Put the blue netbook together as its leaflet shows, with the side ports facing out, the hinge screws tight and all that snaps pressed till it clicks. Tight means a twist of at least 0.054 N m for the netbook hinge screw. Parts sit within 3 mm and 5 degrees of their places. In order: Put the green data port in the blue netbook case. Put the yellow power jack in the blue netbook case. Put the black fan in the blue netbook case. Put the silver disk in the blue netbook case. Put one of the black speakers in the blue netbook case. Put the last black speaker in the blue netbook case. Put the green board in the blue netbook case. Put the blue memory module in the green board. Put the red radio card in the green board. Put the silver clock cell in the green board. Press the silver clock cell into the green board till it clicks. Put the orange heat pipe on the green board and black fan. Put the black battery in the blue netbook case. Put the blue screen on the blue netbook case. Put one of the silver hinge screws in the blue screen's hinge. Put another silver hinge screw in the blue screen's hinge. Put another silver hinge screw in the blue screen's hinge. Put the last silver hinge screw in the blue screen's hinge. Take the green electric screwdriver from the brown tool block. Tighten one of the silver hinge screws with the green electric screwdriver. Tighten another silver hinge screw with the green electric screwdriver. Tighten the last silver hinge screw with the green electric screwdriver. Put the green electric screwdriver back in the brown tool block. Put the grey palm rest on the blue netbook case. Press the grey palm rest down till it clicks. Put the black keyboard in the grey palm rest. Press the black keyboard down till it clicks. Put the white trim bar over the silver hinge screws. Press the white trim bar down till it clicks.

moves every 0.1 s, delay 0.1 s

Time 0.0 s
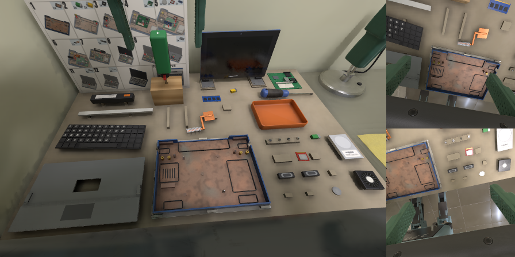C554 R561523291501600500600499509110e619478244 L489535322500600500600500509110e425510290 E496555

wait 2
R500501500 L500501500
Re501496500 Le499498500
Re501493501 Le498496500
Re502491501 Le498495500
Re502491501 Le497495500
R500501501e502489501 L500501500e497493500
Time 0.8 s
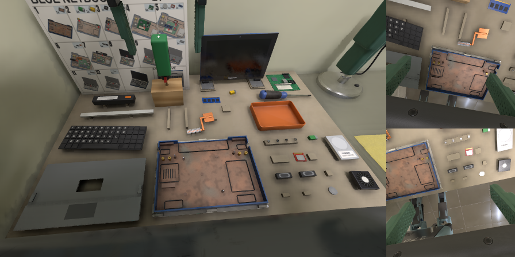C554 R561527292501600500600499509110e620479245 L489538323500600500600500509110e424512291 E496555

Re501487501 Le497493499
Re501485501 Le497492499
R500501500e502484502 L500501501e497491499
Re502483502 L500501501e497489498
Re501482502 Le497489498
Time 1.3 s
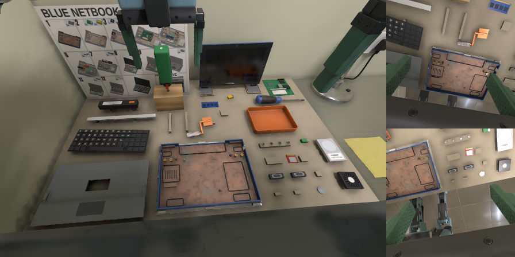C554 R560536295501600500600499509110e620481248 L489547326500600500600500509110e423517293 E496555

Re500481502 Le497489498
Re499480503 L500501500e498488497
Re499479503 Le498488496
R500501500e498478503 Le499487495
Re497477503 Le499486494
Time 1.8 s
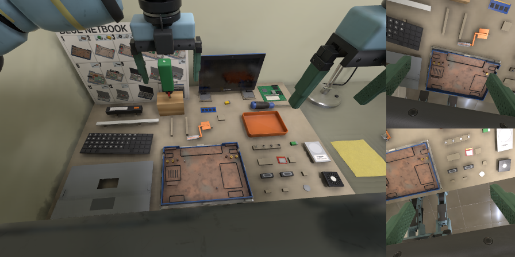C554 R560549300501600499600499509110e620483254 L488560331500600500600500509110e421523296 E496555

Re496477504 Le500485493
Re495477504 Le501485492
Re494477503 L500500500e502485492
Re494480502 Le503486492
Re494484502 L500500499e503489492
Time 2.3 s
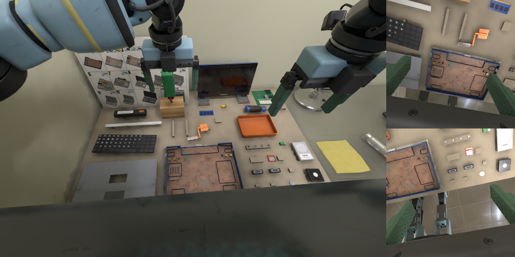C554 R559563308501600499600499509110e617485264 L488575340500600500600500509110e421529301 E496555

R500499500e495487501 Le503491493
Re496489500 L500498500e504491493
R500499500e497491500 Le503493494
Re497493499
L500499500
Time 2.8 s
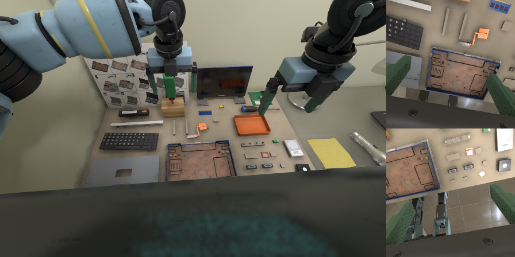C554 R559571316501600499600500509110e614486273 L487583347500600500600500509110e422533305 E496555

L500499500
hold
hold
hold
hold
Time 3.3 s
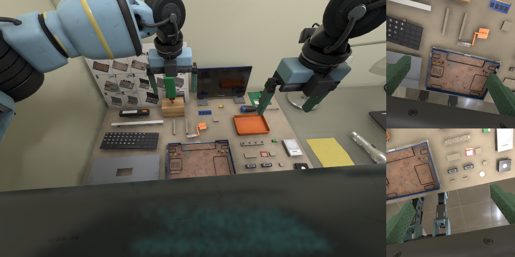C554 R559572317501600499600500509110e613486273 L487584348500600500600500509110e422533305 E496555

E501500
E508500
E517499
E519499
hold
hold
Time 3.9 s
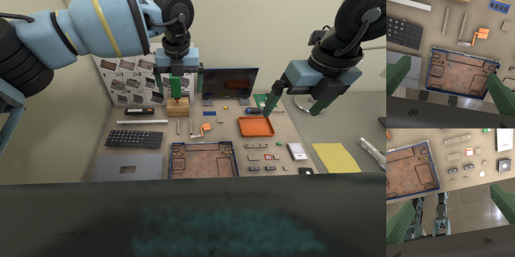C554 R563572314500600499600500504110e615486268 L493583348500600500600500504110e426533309 E499554

hold
hold
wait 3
R501499500
R502499501501501500500
R505498502501503500500
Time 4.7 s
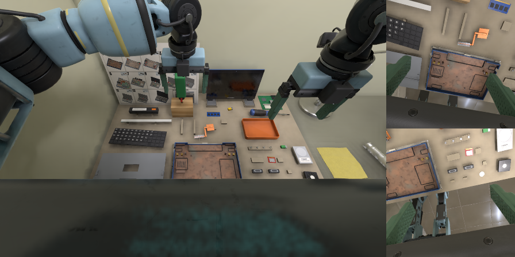C554 R565572312500600500600500502110e616486265 L495583349500600500600500502110e427533311 E500554

R509496502501505499500
R514494503502506499500
R518493504503508500500
R521493504503510500500
R524492504503512500500e509500484
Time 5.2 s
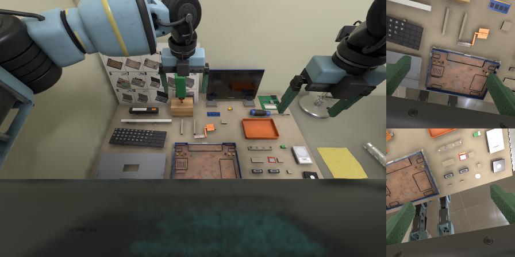C554 R571569314501600503599499490110e619487261 L495583349501600500600499502110e427533311 E500554

R528491504503514500500e511500480
R531490503504515501500e513503477
R533492502504516501500
R534492501504517502500
R536493499503518502500
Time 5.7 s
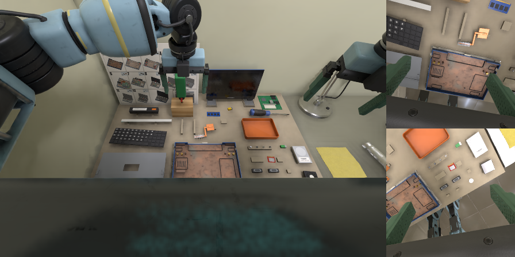C554 R587565316501600510593503464110e626489251 L495584349501600500600499502110e428533311 E500554

R536495497503519503500
R536497495503520504500
R535500494503520505500
R533504493502520505500e516523477
R530507493501520506500e516526480
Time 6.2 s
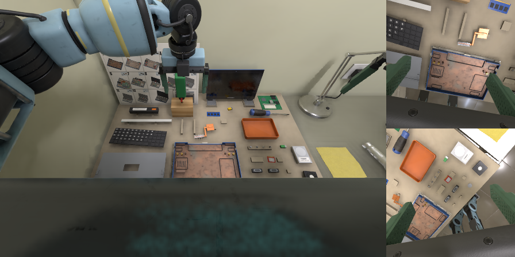C554 R606564314497599515574513434110e635498237 L495584349501600500600499502110e427533311 E500554

R527511493500519507500e516529483
R524513494500518508500e514530486
R519517495499517508500e513533490
R514520497498516508500e512534494
R509521499497515508500e511535497
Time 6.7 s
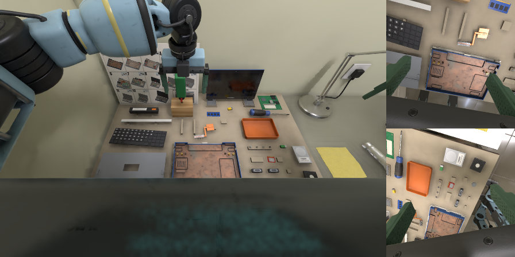C554 R618571312488598517545521413110e643514228 L495584349500600500600500502110e427533311 E500554

R504522501496514508500e509534503
R500523504496512507500e507534508
R496522507496510506500e506534510
R491521508495509506500e504530514
R488520510495508505500e502526519
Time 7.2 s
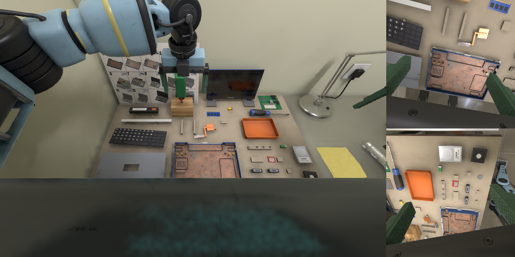C554 R618583314478597514522519404110e648532230 L495584349500600500600500502110e427533311 E500554

R486519512494506503500
R484515514495505502500
R483513514495505501500e498515524
R482511514495504500500
R481509516496503498500
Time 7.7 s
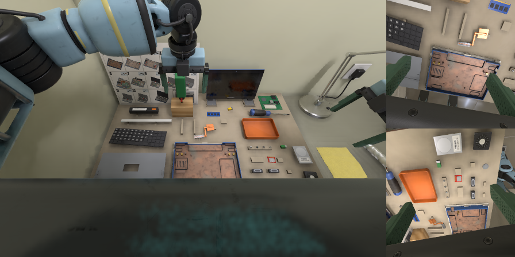C554 R610590320475597507511510401110e648544241 L495584349500600500600500502110e427533311 E500554

R481509515495503497500e494507529
R485504514496503496500e494501525
R486500514497502495500e493498525
R488500512498502495500e493497522
R489499512499502495500e493496520
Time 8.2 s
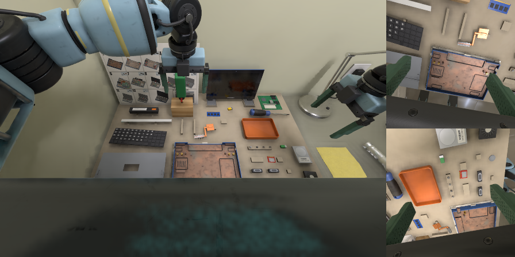C554 R601593328483598501506502400110e644547256 L495584349500600500600500502110e428533311 E500554

R491498511499502494500e493495519
R492497510499502494500e493494518
R493496509499501494500e493493516
R495496508499501495500e494493513
R496496507500501495500e495493511
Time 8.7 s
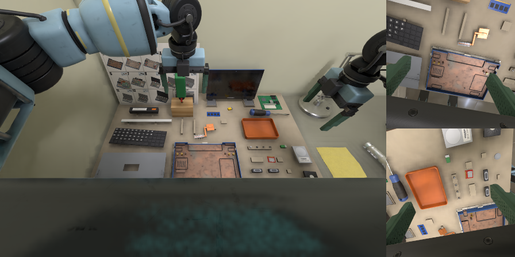C554 R597592333493600500503500400110e640544266 L495584349500600500600500502110e428533311 E500554

R497497505500501496500e496495509
R498496504500501497500e497495506
R499496503500501498500
R500499502500501498500
hold
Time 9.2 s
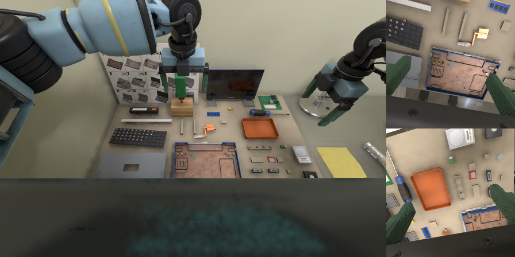C554 R596590335499600500501500400110e638541270 L495584349501600500600499502110e427533311 E500554

hold
hold
R500509499500500500460
R502519499500500500460
R504532498500500500460
